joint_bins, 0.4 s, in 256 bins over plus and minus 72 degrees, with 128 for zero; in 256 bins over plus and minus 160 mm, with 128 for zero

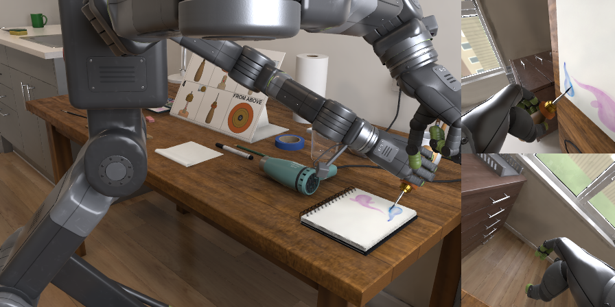R joints 124 74 -125 120 59 -89 101, 421 -423 244, 0 0 -100, 57 -82 -1, 59, tips 15 10 124, 24 84 125, 6 84 125, -10 40 66, -21 39 59. L joints 61 -4 -88 67 -2 -53 4, 590 -131 88, 80 34 -50, -33 94 10, 23, tips 15 -25 125, 21 -62 125, 4 -65 125, -12 -65 121, -27 -60 109. Torso joints 312. Base. Camera 43 -890 476, 17 91 -37, 98 -18 0

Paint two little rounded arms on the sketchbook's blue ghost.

128 128 128 128 128 128 128 159 128 128 128 128 128 128 128 128 128 128 128 128 128 128 128 127 130 128 132 127 126 128 21 128 128 128 128 128 128 128 128 128 128 128 128 128 128 128 128 128 128 128
